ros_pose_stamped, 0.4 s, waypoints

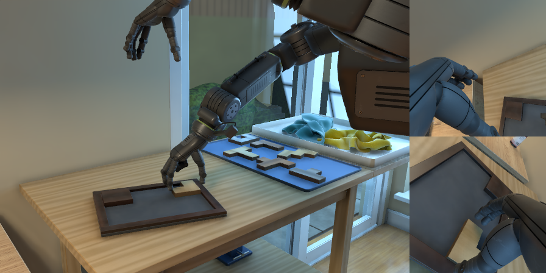R 485 -93 847, -3 -2 -100, 67 74 -4, 67, tips 13 0 105, 20 80 105, 6 80 105, -9 35 48, -18 35 43. L 514 -24 1144, 0 0 -100, -100 0 0, 81, tips 13 10 103, 18 -89 104, 3 -90 105, -11 -90 102, -24 -88 86. Base. Camera 44 646 1204, 45 -85 -27, -88 -47 1
right_pose: {position: {x: 0.4845, y: -0.0926, z: 0.8465}, orientation: {x: -0.361, y: -0.932, z: 0.015, w: 0.011}}
right_gripper: {position: 0.0668}
right_thumb: {thumb_x: 0.0127, thumb_y: 0.0004, thumb_z: 0.1046}
right_index: {index_x: 0.0199, index_y: 0.0801, index_z: 0.1053}
right_middle: {middle_x: 0.0055, middle_y: 0.0796, middle_z: 0.1051}
right_ring: {ring_x: -0.0088, ring_y: 0.0353, ring_z: 0.0476}
right_little: {little_x: -0.0183, little_y: 0.0347, little_z: 0.0434}
left_pose: {position: {x: 0.5136, y: -0.0243, z: 1.1441}, orientation: {x: 0.708, y: -0.707, z: -0.001, w: 0.000}}
left_gripper: {position: 0.0806}
left_thumb: {thumb_x: 0.0126, thumb_y: 0.0103, thumb_z: 0.1033}
left_index: {index_x: 0.0177, index_y: -0.0890, index_z: 0.1043}
left_middle: {middle_x: 0.0033, middle_y: -0.0895, middle_z: 0.1053}
left_ring: {ring_x: -0.0105, ring_y: -0.0901, ring_z: 0.1021}
left_little: {little_x: -0.0237, little_y: -0.0879, little_z: 0.0857}
base: {forward: 0.0000, left: 0.0000, turn_left: 0.000}

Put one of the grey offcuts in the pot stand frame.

right_pose: {position: {x: 0.4839, y: -0.0922, z: 0.8639}, orientation: {x: -0.361, y: -0.933, z: 0.001, w: 0.000}}
right_gripper: {position: 0.0766}
right_thumb: {thumb_x: 0.0128, thumb_y: -0.0057, thumb_z: 0.1045}
right_index: {index_x: 0.0199, index_y: 0.0833, index_z: 0.1052}
right_middle: {middle_x: 0.0055, middle_y: 0.0843, middle_z: 0.1051}
right_ring: {ring_x: -0.0087, ring_y: 0.0339, ring_z: 0.0547}
right_little: {little_x: -0.0174, little_y: 0.0328, little_z: 0.0487}
base: {forward: 0.0001, left: -0.0002, turn_left: 0.000}
